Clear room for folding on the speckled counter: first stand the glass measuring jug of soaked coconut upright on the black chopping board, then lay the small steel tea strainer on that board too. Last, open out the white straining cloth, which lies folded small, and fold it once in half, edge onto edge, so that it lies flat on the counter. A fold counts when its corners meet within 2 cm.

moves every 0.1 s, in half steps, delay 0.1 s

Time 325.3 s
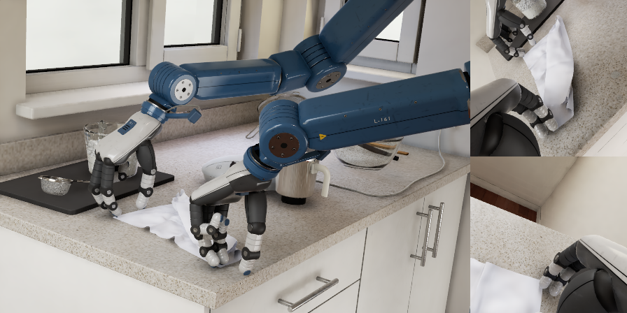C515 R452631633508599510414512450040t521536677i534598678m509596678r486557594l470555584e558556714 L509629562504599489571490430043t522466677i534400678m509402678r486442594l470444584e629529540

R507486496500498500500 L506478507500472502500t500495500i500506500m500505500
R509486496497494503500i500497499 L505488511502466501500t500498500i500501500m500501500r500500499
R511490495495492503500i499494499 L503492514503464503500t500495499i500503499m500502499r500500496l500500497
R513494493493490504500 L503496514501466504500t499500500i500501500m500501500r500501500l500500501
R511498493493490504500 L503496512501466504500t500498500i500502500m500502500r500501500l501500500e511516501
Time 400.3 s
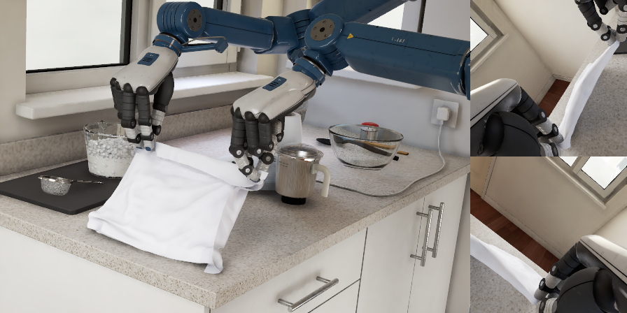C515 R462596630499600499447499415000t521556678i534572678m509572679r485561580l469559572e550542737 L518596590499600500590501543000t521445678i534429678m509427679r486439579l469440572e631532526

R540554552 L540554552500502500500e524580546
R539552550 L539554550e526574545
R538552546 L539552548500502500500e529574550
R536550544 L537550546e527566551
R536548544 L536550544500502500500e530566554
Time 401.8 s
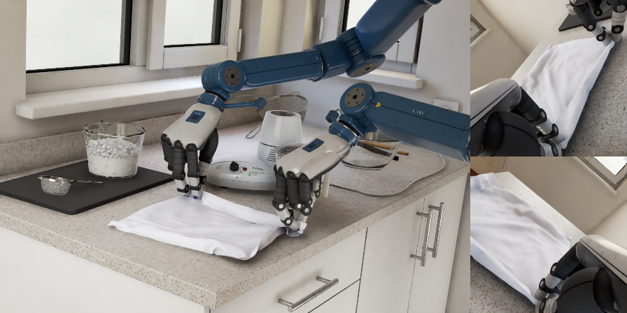C515 R486630663500600500447500415000t521556678i534572678m509572679r485561580l469559572e588550751 L542630624500600500592500540000t521445678i534429678m509427679r486439579l469440572e644565548

L502496501
R502498501
hold
hold
hold
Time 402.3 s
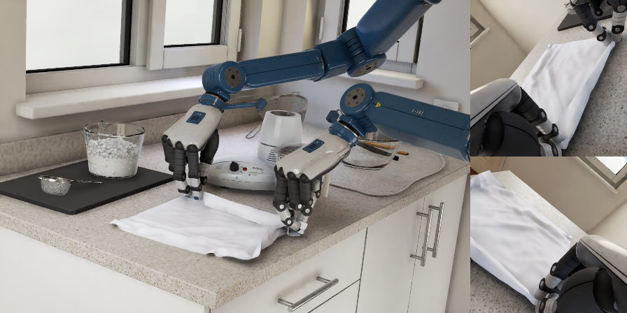C515 R487630664500600500447500415000t521556678i534572678m509572679r485561580l469559572e589550751 L542630624500600500592500540000t521445678i534429678m509427679r486439579l469440572e644565548

hold
hold
hold
hold
hold
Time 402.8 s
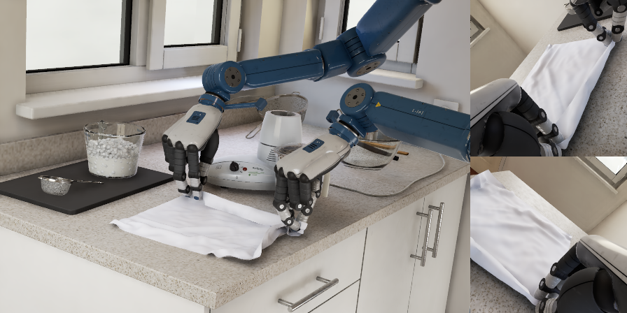C515 R487630664500600500447501415000t521556678i534572678m509572679r485561580l469559572e589550751 L542630624500600500592500540000t521445678i534429678m509427679r486439579l469440572e644565548

hold
hold
hold
hold
hold
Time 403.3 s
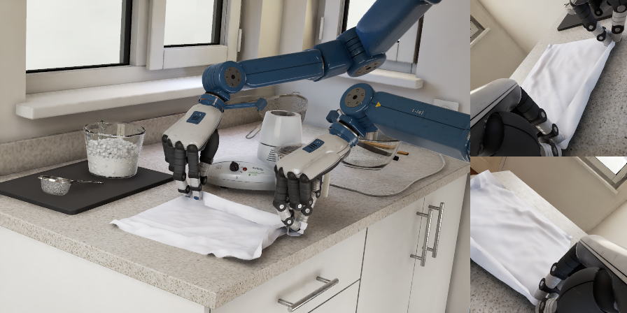C515 R487630664500600500447501415000t521556678i534572678m509572679r485561580l469559572e589550751 L542630624500600500592500540000t521445678i534429678m509427679r486439579l469440572e644565548

hold
hold
hold
hold
hold
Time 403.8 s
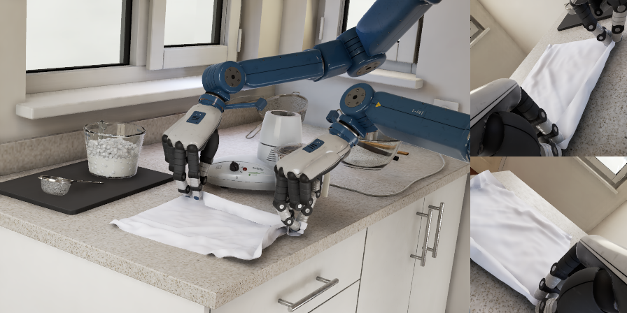C515 R487630664500600500447501415000t521556678i534572678m509572679r485561580l469559572e589550751 L542630624500600500592500540000t521445678i534429678m509427679r486439579l469440572e644565548

hold
hold
hold
hold
hold
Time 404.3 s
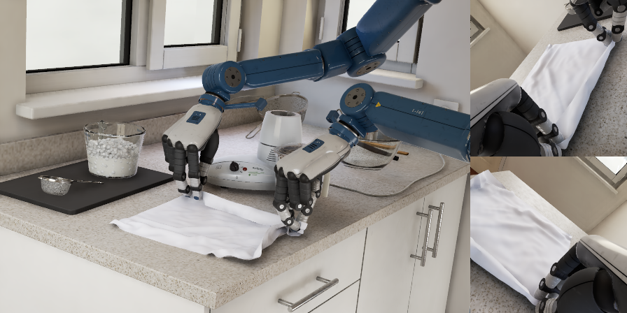C515 R487630664500600500447501415000t521556678i534572678m509572679r485561580l469559572e589550751 L542630624500600500592500540000t521445678i534429678m509427679r486439579l469440572e644565548

hold
hold
hold
hold
hold
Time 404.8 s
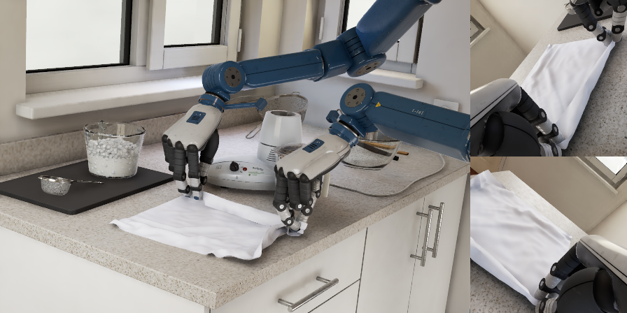C515 R487630664500600500447501415000t521556678i534572678m509572679r485561580l469559572e589550751 L542630624500600500592500540000t521445678i534429678m509427679r486439579l469440572e644565548

hold
hold
hold
hold
hold
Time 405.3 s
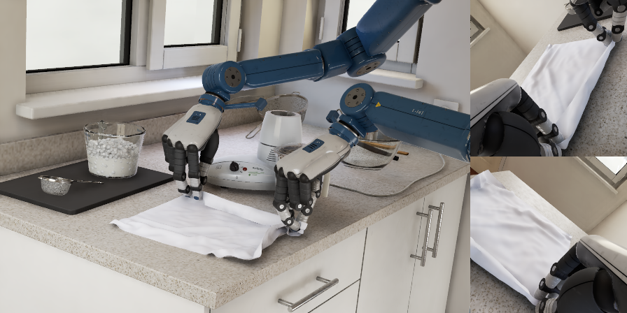C515 R487630664500600500447501415000t521556678i534572678m509572679r485561580l469559572e589550751 L542630624500600500592500540000t521445678i534429678m509427679r486439579l469440572e644565548

hold
hold
hold
hold
hold
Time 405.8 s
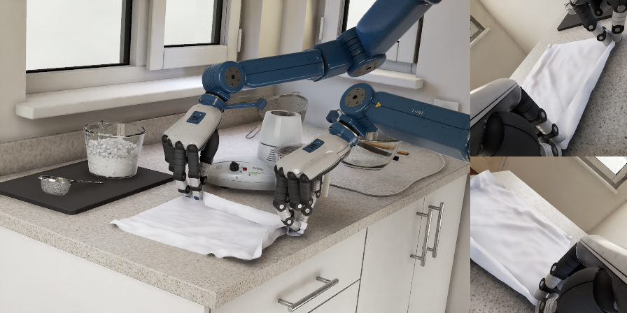C515 R487630664500600500447501415000t521556678i534572678m509572679r485561580l469559572e589550751 L542630624500600500592500540000t521445678i534429678m509427679r486439579l469440572e644565548

hold
hold
hold
hold
hold
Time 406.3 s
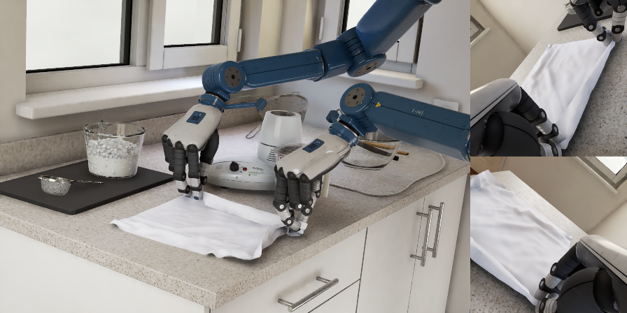C515 R487630664500600500447501415000t521556678i534572678m509572679r485561580l469559572e589550751 L542630624500600500592500540000t521445678i534429678m509427679r486439579l469440572e644565548

hold
hold
hold
hold
hold
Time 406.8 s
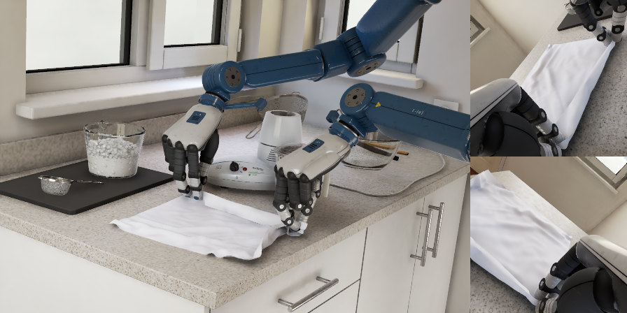C515 R487630664500600500447501415000t521556678i534572678m509572679r485561580l469559572e589550751 L542630624500600500592500540000t521445678i534429678m509427679r486439579l469440572e644565548

hold
hold
hold
hold
hold
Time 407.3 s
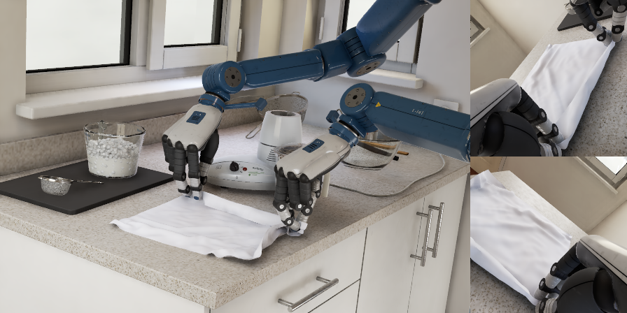C515 R487630664500600500447501415000t521556678i534572678m509572679r485561580l469559572e589550751 L542630624500600500592500540000t521445678i534429678m509427679r486439579l469440572e644565548

hold
hold
hold
hold
hold
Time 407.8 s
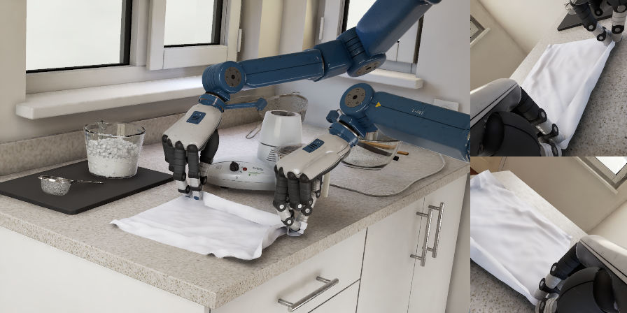C515 R487630664500600500447501415000t521556678i534572678m509572679r485561580l469559572e589550751 L542630624500600500592500540000t521445678i534429678m509427679r486439579l469440572e644565548

hold
hold
hold
hold
hold
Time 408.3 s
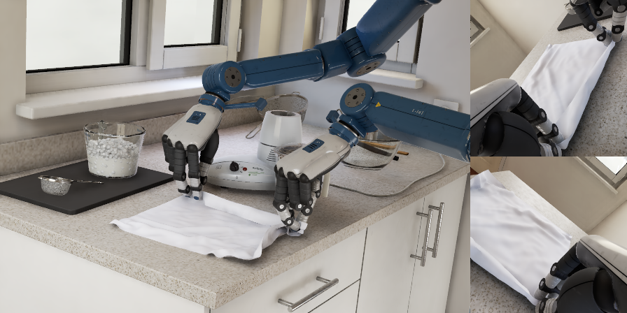C515 R487630664500600500447501415000t521556678i534572678m509572679r485561580l469559572e589550751 L542630624500600500592500540000t521445678i534429678m509427679r486439579l469440572e644565548

hold
hold
hold
hold
hold
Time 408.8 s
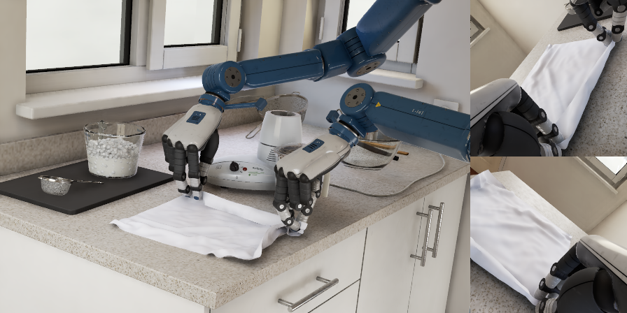C515 R487630664500600500447501415000t521556678i534572678m509572679r485561580l469559572e589550751 L542630624500600500592500540000t521445678i534429678m509427679r486439579l469440572e644565548

hold
hold
hold
hold
hold
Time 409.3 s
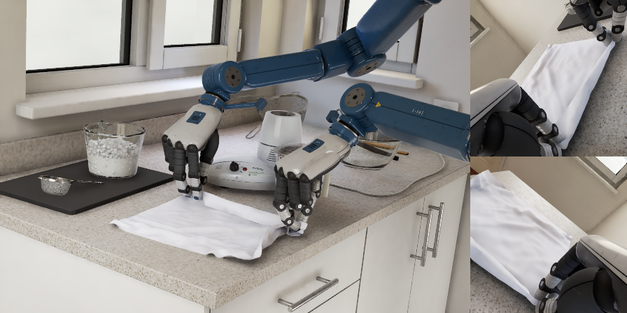C515 R487630664500600500447501415000t521556678i534572678m509572679r485561580l469559572e589550751 L542630624500600500592500540000t521445678i534429678m509427679r486439579l469440572e644565548

hold
hold
hold
hold
hold
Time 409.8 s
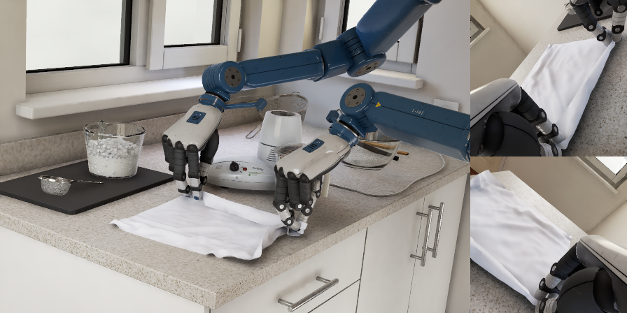C515 R487630664500600500447501415000t521556678i534572678m509572679r485561580l469559572e589550751 L542630624500600500592500540000t521445678i534429678m509427679r486439579l469440572e644565548

hold
hold
hold
hold
hold
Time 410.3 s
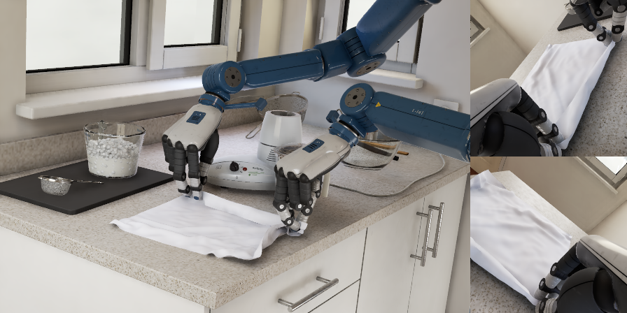C515 R487630664500600500447501415000t521556678i534572678m509572679r485561580l469559572e589550751 L542630624500600500592500540000t521445678i534429678m509427679r486439579l469440572e644565548

hold
hold
hold
hold
hold
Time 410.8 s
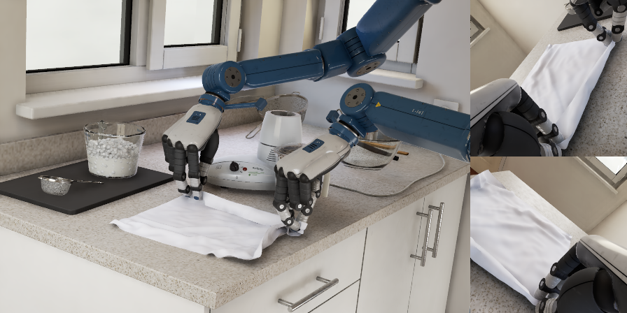C515 R487630664500600500447501415000t521556678i534572678m509572679r485561580l469559572e589550751 L542630624500600500592500540000t521445678i534429678m509427679r486439579l469440572e644565548

hold
hold
hold
hold
hold
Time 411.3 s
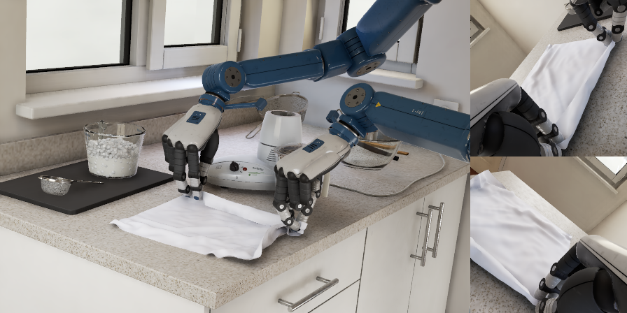C515 R487630664500600500447501415000t521556678i534572678m509572679r485561580l469559572e589550751 L542630624500600500592500540000t521445678i534429678m509427679r486439579l469440572e644565548

hold
hold
hold
hold
hold
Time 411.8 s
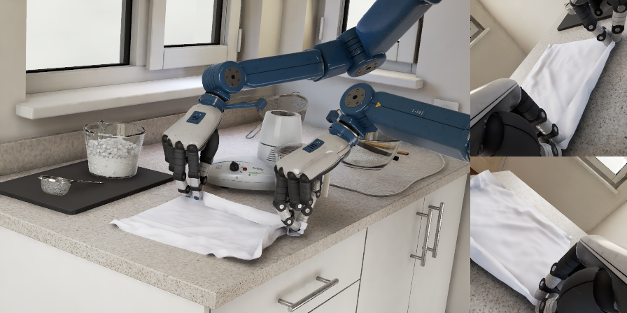C515 R487630664500600500447501415000t521556678i534572678m509572679r485561580l469559572e589550751 L542630624500600500592500540000t521445678i534429678m509427679r486439579l469440572e644565548

hold
hold
hold
hold
hold
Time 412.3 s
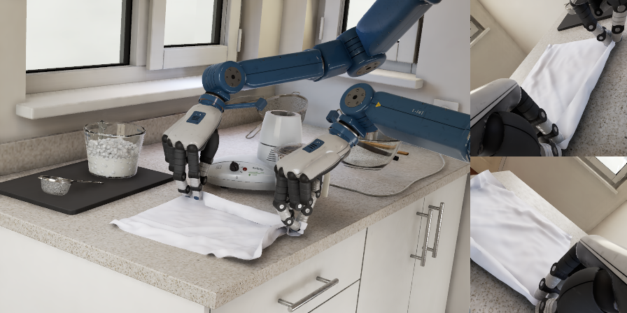C515 R487630664500600500447501415000t521556678i534572678m509572679r485561580l469559572e589550751 L542630624500600500592500540000t521445678i534429678m509427679r486439579l469440572e644565548

hold
hold
hold
hold
hold
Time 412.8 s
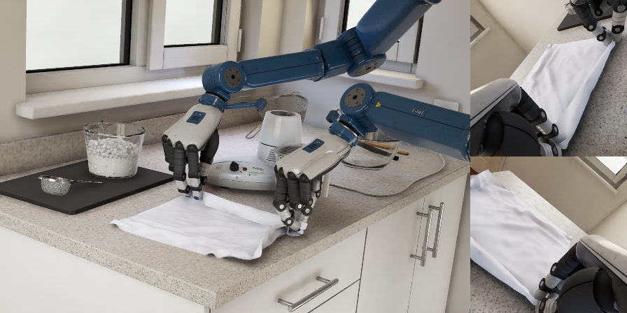C515 R487630664500600500447501415000t521556678i534572678m509572679r485561580l469559572e589550751 L542630624500600500592500540000t521445678i534429678m509427679r486439579l469440572e644565548

hold
hold
hold
hold
hold
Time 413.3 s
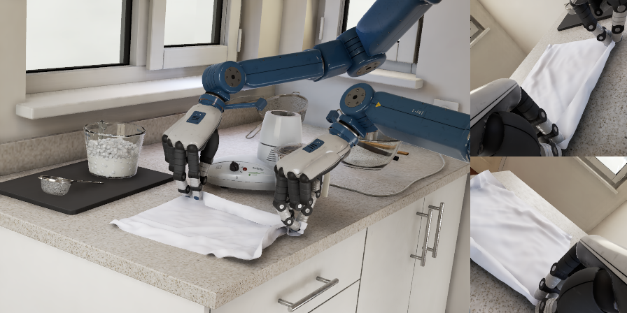C515 R487630664500600500447501415000t521556678i534572678m509572679r485561580l469559572e589550751 L542630624500600500592500540000t521445678i534429678m509427679r486439579l469440572e644565548

hold
hold
hold
hold
hold
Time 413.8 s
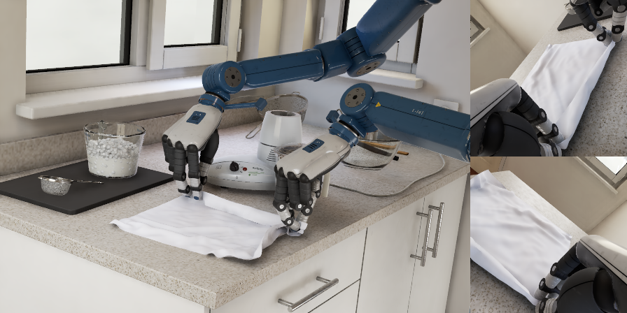C515 R487630664500600500447501415000t521556678i534572678m509572679r485561580l469559572e589550751 L542630624500600500592500540000t521445678i534429678m509427679r486439579l469440572e644565548

hold
hold
hold
hold
hold
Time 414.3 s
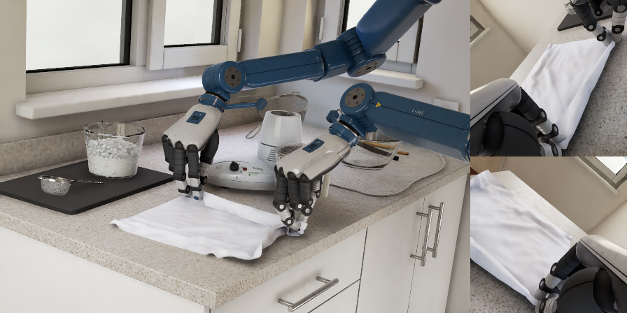C515 R487630664500600500447501415000t521556678i534572678m509572679r485561580l469559572e589550751 L542630624500600500592500540000t521445678i534429678m509427679r486439579l469440572e644565548

hold
hold
hold
hold
hold
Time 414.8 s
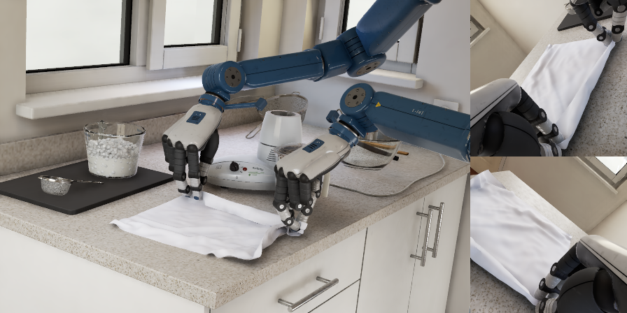C515 R487630664500600500447501415000t521556678i534572678m509572679r485561580l469559572e589550751 L542630624500600500592500540000t521445678i534429678m509427679r486439579l469440572e644565548

hold
hold
hold
hold
hold
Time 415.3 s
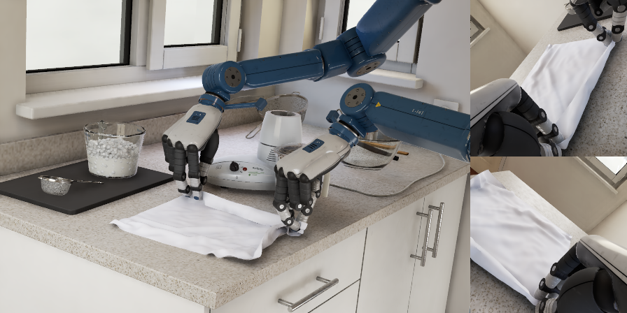C515 R487630664500600500447501415000t521556678i534572678m509572679r485561580l469559572e589550751 L542630624500600500592500540000t521445678i534429678m509427679r486439579l469440572e644565548

hold
hold
hold
hold
hold
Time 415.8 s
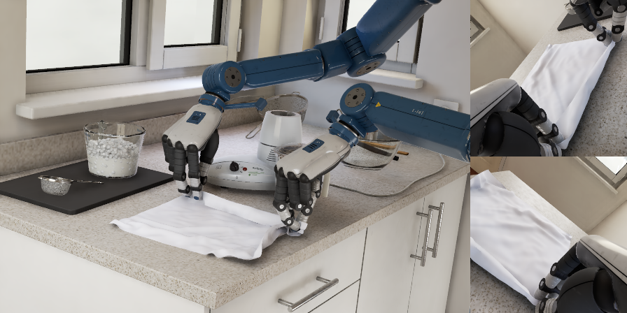C515 R487630664500600500447501415000t521556678i534572678m509572679r485561580l469559572e589550751 L542630624500600500592500540000t521445678i534429678m509427679r486439579l469440572e644565548

hold
hold
hold
hold
hold
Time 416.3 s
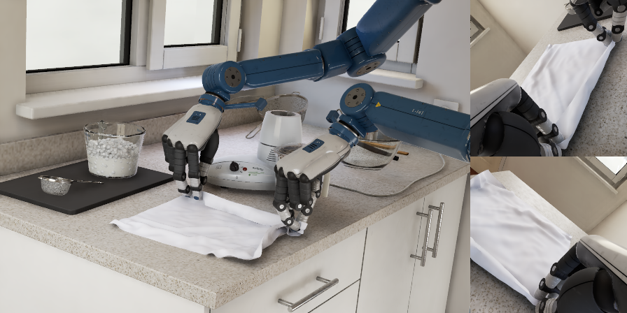C515 R487630664500600500447501415000t521556678i534572678m509572679r485561580l469559572e589550751 L542630624500600500592500540000t521445678i534429678m509427679r486439579l469440572e644565548

hold
hold
hold
hold
hold
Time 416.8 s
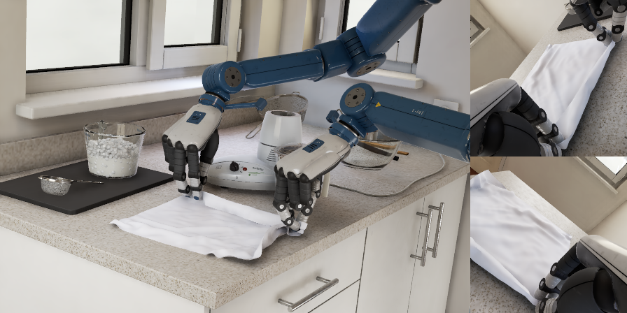C515 R487630664500600500447501415000t521556678i534572678m509572679r485561580l469559572e589550751 L542630624500600500592500540000t521445678i534429678m509427679r486439579l469440572e644565548

hold
hold
hold
hold
hold
